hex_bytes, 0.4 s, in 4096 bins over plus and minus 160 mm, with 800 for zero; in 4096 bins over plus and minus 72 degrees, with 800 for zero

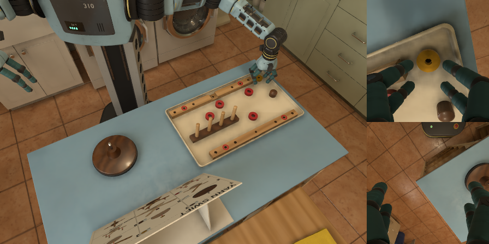R -526 582 526, 0 100 0, 100 0 -6, 112, tips 19 -66 131, 19 66 131, -19 66 131, -19 -66 131. L 359 861 809, 0 100 0, 99 0 12, 40, tips 19 28 131, 19 -28 131, -19 -28 131, -19 28 131. Base. Camera 1689, 0 83 55, 100 -1 0

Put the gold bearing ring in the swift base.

8008008008008008000008008008008008008008008008008008008008067FC869800800800A42800800800800800800800800800800800800800800800
